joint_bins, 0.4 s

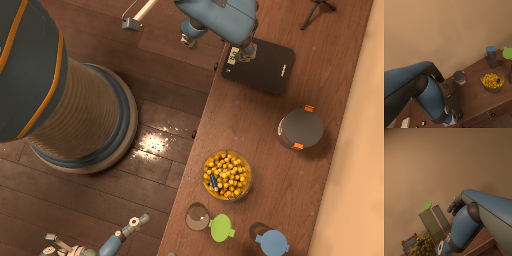R joints 87 57 26 106 -71 77 39, 638 -332 121, 60 78 -20, 77 -49 41, 116, tips 27 3 198, 37 145 199, 7 146 200, -22 147 194. L joints 164 -13 5 115 13 -12 3, 654 159 388, -1 -1 -100, -100 -5 2, 57, tips 27 -16 198, 27 -127 200, 11 -70 120, -18 -64 106. Torso joints 319. Camera 700 -148 1159, -6 15 -99, 95 31 -1

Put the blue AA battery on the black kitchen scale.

128 128 128 128 128 128 128 193 128 128 128 128 128 128 128 128 128 128 128 128 122 109 129 117 139 121 146 55 128 118 128 129 140 128 128 128 128 128 128 128 128
